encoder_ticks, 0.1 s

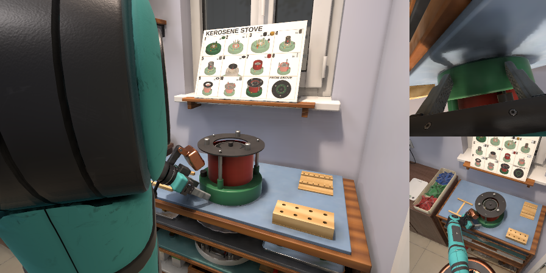R joints -51 -19 142 -61 61 110, 428 183 42, 71 -34 -62, 44 90 0, 81. Camera -87 -268 449, 73 61 -31, 63 -78 -3
1466,1826,3661,1355,2746,3302,81

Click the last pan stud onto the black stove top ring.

1506,1834,3656,1339,2713,3286,80
